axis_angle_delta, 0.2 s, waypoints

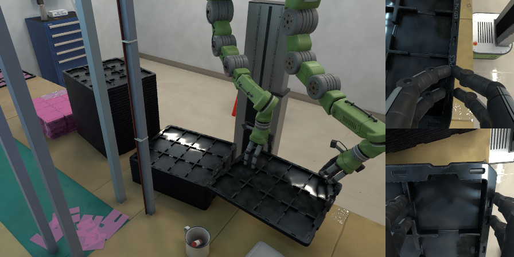R 423 243 180, 0 0 -100, -100 6 0, 115, tips 18 -66 148, 18 65 148, -18 65 147, -18 -65 148. L 384 504 189, 1 -50 -86, -100 -2 0, 0, tips 18 8 146, 18 -6 146, -18 -13 146, -18 13 147. Camera 1340 605 909, -67 -52 -53, -61 79 -1

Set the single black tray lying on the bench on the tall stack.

right position: 1.2 -5.1 1.9; rotation: -0.07 0.05 -1.00 1.6; gripper: 10.0; thumb: 0.0 3.5 0.1; index: 0.0 -5.4 -0.2; middle: 0.0 -5.4 -0.2; ring: 0.0 5.4 -0.2
left position: 2.0 -5.0 2.0; rotation: -0.37 0.00 -0.93 1.9; thumb: 0.0 -0.2 -0.1; index: 0.0 0.3 -0.1; middle: 0.0 0.6 -0.2; ring: 0.0 -0.6 -0.2
